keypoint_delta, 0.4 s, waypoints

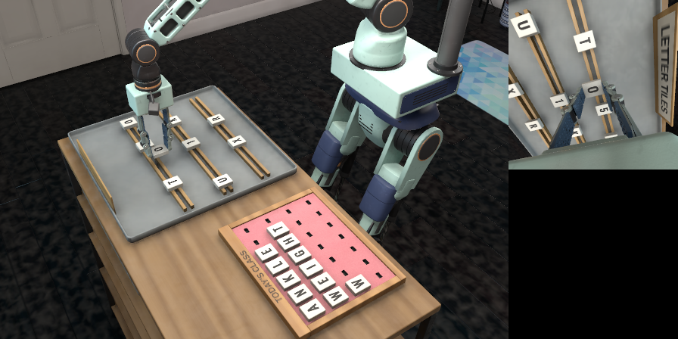R -259 881 1104, -1 100 0, -86 -1 -52, 41. Base. Camera 957, -1 66 75, 100 1 0

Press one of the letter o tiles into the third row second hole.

R610491405492500496511501507 B500500500
